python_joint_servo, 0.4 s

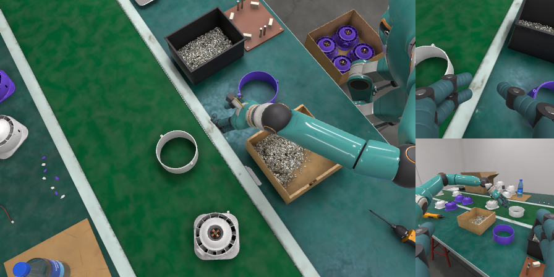R joints 57 52 22 139 113 -65 87, 353 -95 352, 13 99 -10, 99 -14 -1, 126, tips 0 -75 146, 12 74 147, -12 74 147. L joints 10 105 15 102 -73 38 -98, 577 417 145, 64 -28 -72, -40 -92 0, 31, tips 0 25 145, 12 -24 147, -12 -24 147. Torso joints 355. Camera 446 873 1146, 15 -34 -93, -97 -23 -7
right.servo_j([0.988, 0.904, 0.384, 2.434, 1.970, -1.141, 1.519])
right.gripper.move(0.126)
right.move_thumb(0.000, -0.075, 0.146)
right.move_index(0.012, 0.074, 0.147)
right.move_middle(-0.012, 0.074, 0.147)
left.servo_j([0.179, 1.833, 0.256, 1.789, -1.271, 0.671, -1.705])
left.gripper.move(0.031)
left.move_thumb(0.000, 0.025, 0.145)
left.move_index(0.012, -0.024, 0.147)
left.move_middle(-0.012, -0.024, 0.147)
torso.move(0.355)

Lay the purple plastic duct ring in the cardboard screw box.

right.servo_j([0.988, 0.903, 0.384, 2.435, 1.969, -1.141, 1.519])
left.servo_j([0.159, 1.730, 0.273, 1.971, -1.297, 0.665, -1.828])
left.move_index(0.012, -0.023, 0.147)
